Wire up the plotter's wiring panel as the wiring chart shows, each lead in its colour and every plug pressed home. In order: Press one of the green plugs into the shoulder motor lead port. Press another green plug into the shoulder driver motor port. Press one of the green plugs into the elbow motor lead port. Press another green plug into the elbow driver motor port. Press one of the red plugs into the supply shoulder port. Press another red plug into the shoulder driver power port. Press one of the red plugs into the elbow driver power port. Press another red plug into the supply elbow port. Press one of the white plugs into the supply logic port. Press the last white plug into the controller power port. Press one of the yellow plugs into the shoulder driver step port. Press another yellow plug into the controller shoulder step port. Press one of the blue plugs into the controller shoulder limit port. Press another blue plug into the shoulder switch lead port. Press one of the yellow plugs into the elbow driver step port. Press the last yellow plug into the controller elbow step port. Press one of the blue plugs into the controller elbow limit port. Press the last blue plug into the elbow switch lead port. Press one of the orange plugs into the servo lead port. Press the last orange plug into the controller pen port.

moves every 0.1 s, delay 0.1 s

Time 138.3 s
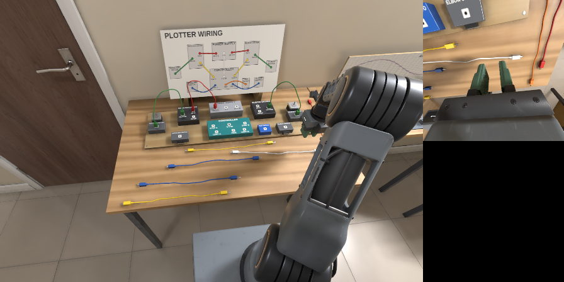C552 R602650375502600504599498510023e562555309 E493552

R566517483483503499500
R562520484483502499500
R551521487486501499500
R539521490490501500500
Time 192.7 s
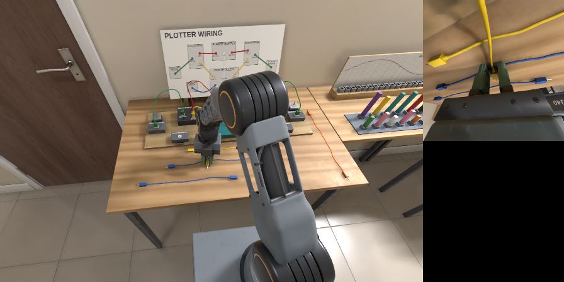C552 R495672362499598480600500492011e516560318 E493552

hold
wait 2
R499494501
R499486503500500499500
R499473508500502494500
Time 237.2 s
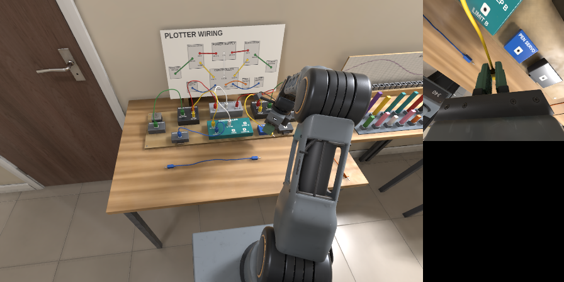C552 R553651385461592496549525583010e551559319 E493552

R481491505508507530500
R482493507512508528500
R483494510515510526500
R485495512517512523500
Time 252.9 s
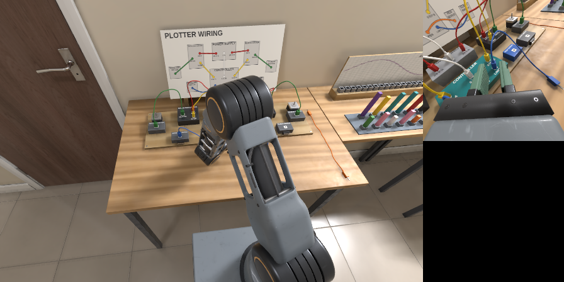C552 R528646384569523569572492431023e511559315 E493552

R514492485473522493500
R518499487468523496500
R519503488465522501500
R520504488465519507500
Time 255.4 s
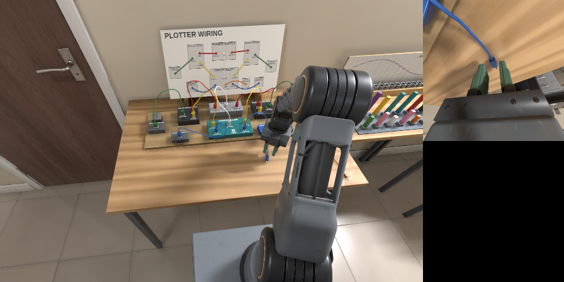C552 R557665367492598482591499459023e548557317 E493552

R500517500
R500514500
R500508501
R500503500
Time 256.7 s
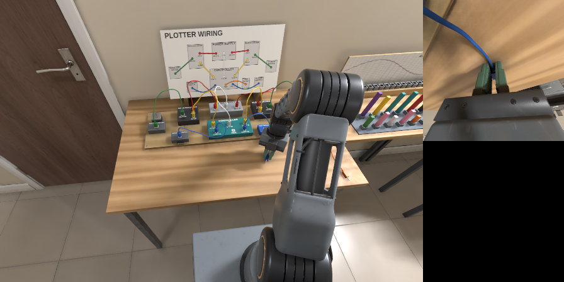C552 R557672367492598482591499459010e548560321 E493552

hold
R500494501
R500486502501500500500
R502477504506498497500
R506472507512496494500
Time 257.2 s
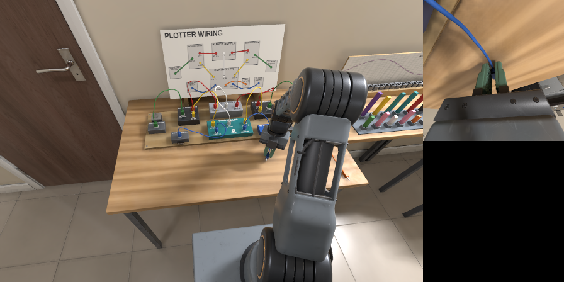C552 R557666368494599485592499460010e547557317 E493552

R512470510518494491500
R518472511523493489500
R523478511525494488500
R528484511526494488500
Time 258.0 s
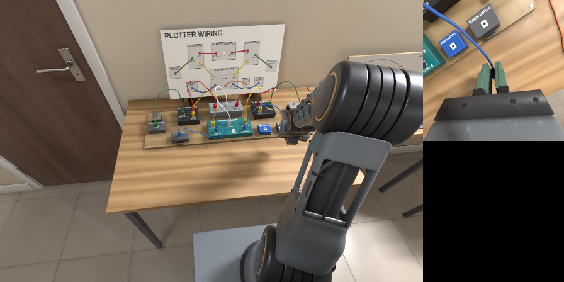C552 R578651378519582553597493476010e549545300 E493552

R519493522527488495500
R513493525526486497500
R505494528526485500500
R499496528525484502500
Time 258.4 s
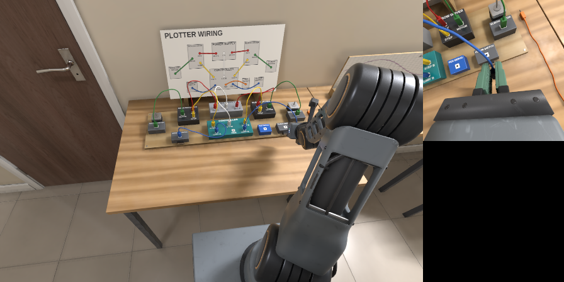C552 R583647390506551586600495496010e557549305 E493552

R495499526524484503500
R494502523522484504500
R495506518518487504500
R496510513513490504500
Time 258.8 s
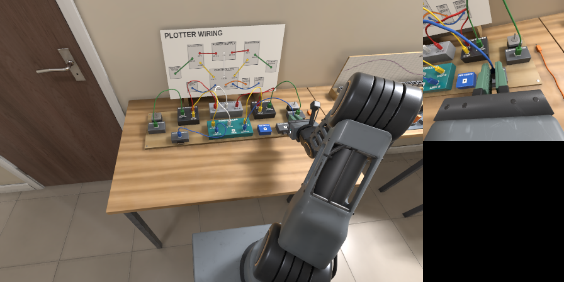C552 R581648398487527595599498514010e566560314 E493552

R497512508507494503500
R499511504
R500507501
hold
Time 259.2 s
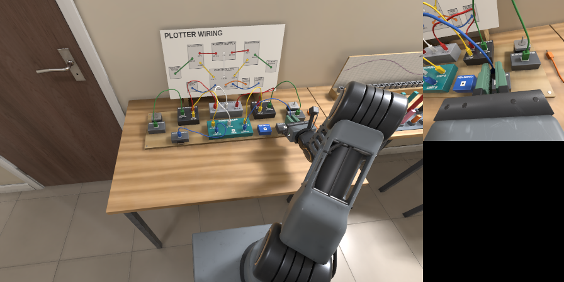C552 R580652400481520596598499519010e569567318 E493552

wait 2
R500501500
R500502500
R500504500
R500505500
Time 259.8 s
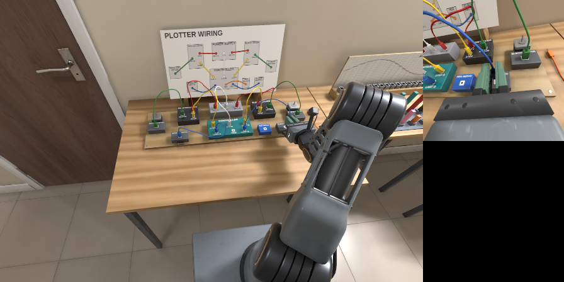C552 R580653400481521596598499519010e569567319 E493552

R500505500
R500505500
R500506500
R500507500
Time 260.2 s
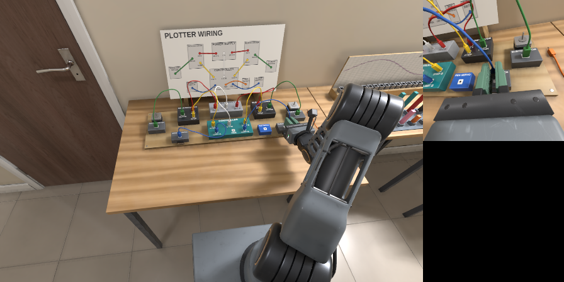C552 R580655400481520596598499519010e570569320 E493552

R500507500
R500507500
R500508501
R500510501498500499500
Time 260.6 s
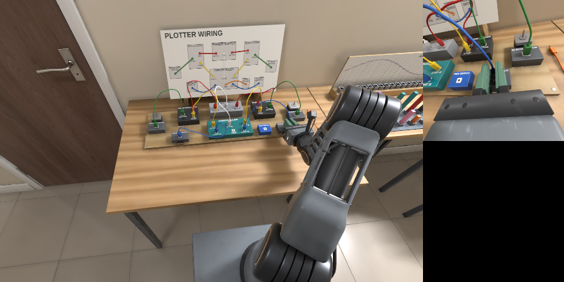C552 R580656400481519596598499519010e571570321 E493552

R500511501497500499500
R500512501
R500510501497501500500
hold
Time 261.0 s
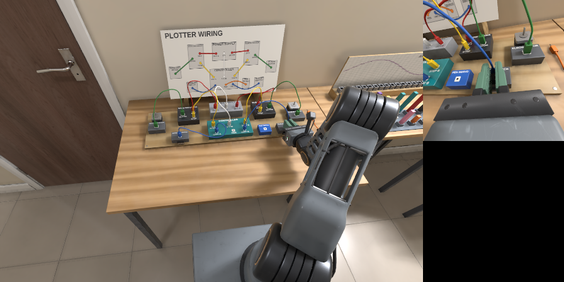C551 R580658400481520596598499520010e571571322 E493552

hold
R500505501498500500500
R501500500500500500513
R501499500
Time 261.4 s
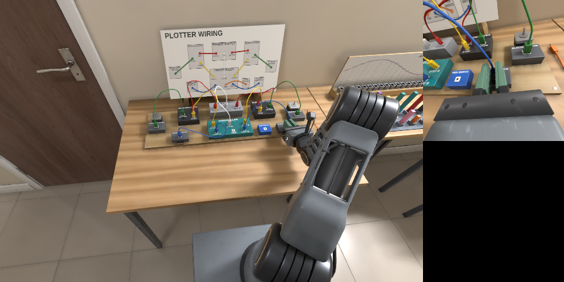C552 R580657400481520596598499519010e571571321 E493552

hold
hold
hold
hold
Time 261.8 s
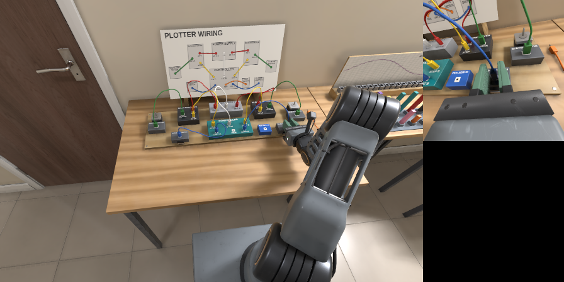C552 R581657400481520596598499519023e571571321 E493552

R500500499
R501498493
R502496486499501501500
R504494482495504508500
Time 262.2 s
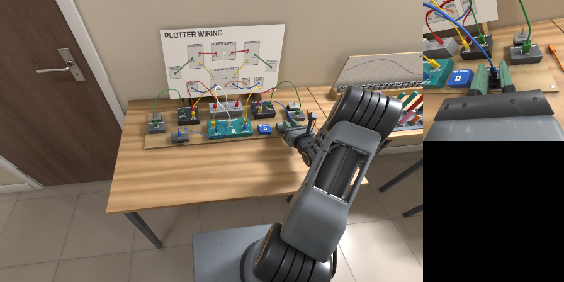C552 R581656397482520596598499519023e571569319 E493552

R505493481491508516500
R504493484486514525500
R503495488484518532500
R502495491484521535500
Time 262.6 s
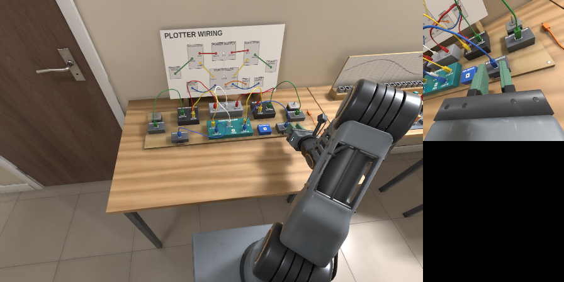C552 R583654390490533594594535498023e568560313 E493552

R503495492485523535500
R502495493486524534500
R502495494487525533500
R502495495489527533500
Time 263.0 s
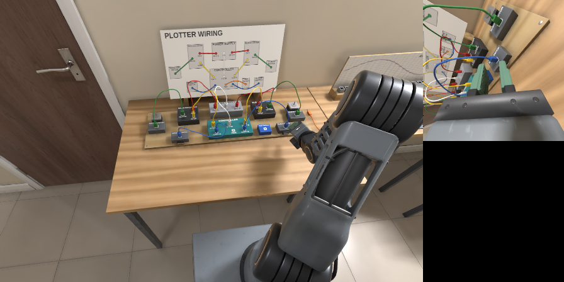C552 R584651387502551586551573455023e562553307 E493552

R502495495491528532500
R502495495492529531500
R503495495493531531500
R503495495494532530500
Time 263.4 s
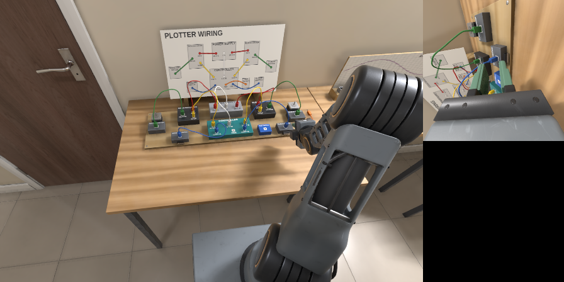C552 R585649385510562578499579438023e557549303 E493552

R504496495495533529500
R505498492496534528500
R505500490496535527500
R506501489497536525500
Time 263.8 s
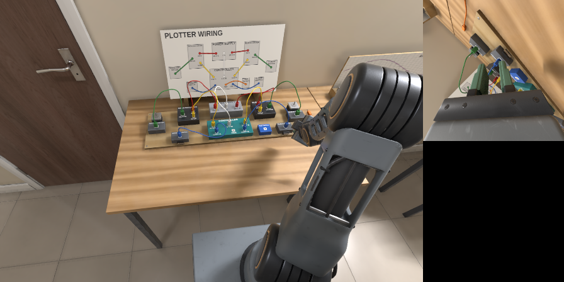C552 R587648381518572567439561450023e554546300 E493552

R506501490498535523500
R505500492498529518500
R505500495499521513500
R504500496500517510500
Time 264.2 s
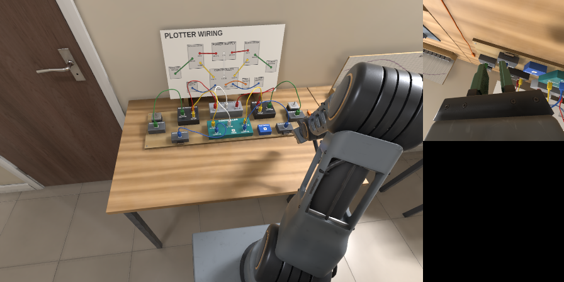C552 R589649378524580556409538485023e553545299 E493552

R504500496500516509500
R502499497499513507500
R501499499499507504500
hold
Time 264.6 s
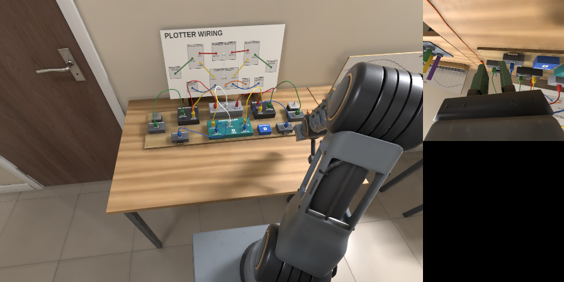C552 R590648377525582551405530499023e553545299 E493552

hold
R502499499500510504500
R505497498500520509500
R506497498500524511500
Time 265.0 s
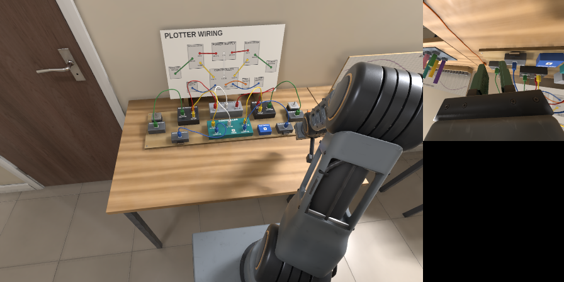C552 R591648376527584548404524513023e552545299 E493552

R508497497501528513500
R510497496501535515500
R511498493501538515500
R511500491501539514500
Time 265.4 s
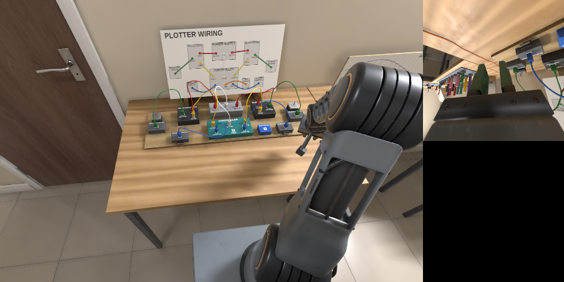C552 R595647374529589535418504557023e553546300 E493552

R511501490501540513500
R512501489501541512500
R513501488501541511500
R513501488500541510500
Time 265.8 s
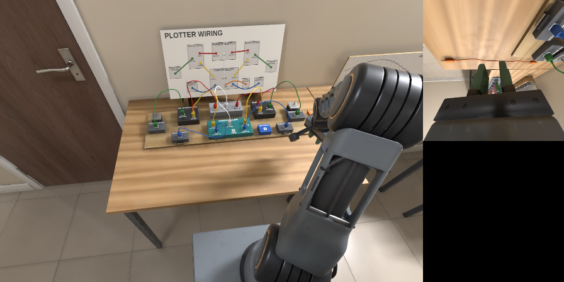C552 R600647369528594518473490596023e555547301 E493552

R514502488500541509500
R515502488500542508500
R515503487500542507500
R516503486499542506500
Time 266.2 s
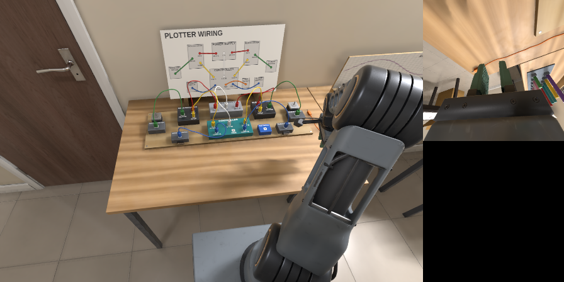C552 R606648364523597504527490596023e559549303 E493552

R517503486499541505500
R518503486498542504500
R517505485497543504500
R517506486497542503500
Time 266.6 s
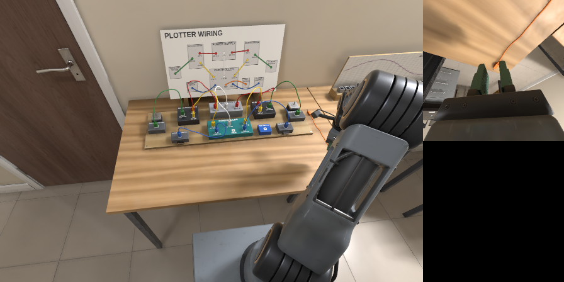C552 R613650358513599490579496562023e565553306 E493552

R520508485496538502500
R523511483496532501500
R523518483497520500500
R522525484499507500500
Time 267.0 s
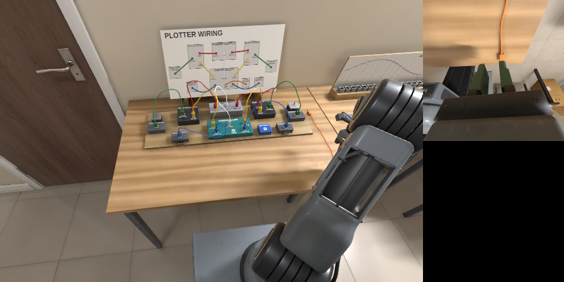C552 R622655351504598481598500520023e573559307 E493552

R515523490
R507518495
R502509499
hold
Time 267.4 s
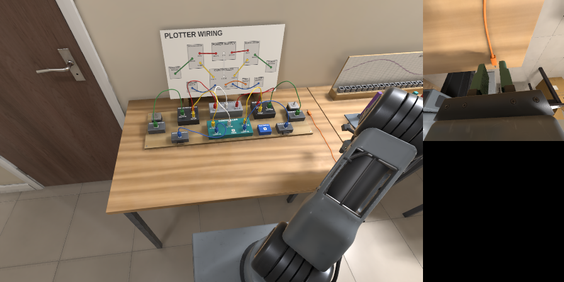C552 R627663348504598481598500520023e578563308 E493552

R500500500
hold
R500500500500500500497
R500505500
